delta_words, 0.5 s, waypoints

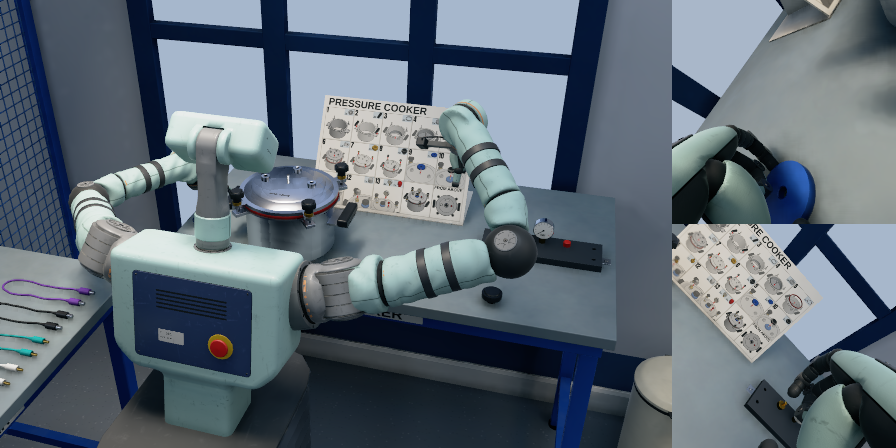R 250 782 1455, 0 100 1, 29 0 96, 27, tips 13 12 91, 13 67 92, 5 36 63. L -329 1075 1842, 0 100 0, -60 0 -80, 31, tips 13 -9 91, 13 -70 91, 6 -37 62. Base. Camera 1924, -1 52 85, 100 1 0

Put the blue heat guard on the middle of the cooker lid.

R away 1t500500500i500500500m500500499 L up 10 close 16t500492500i501508500m500500496
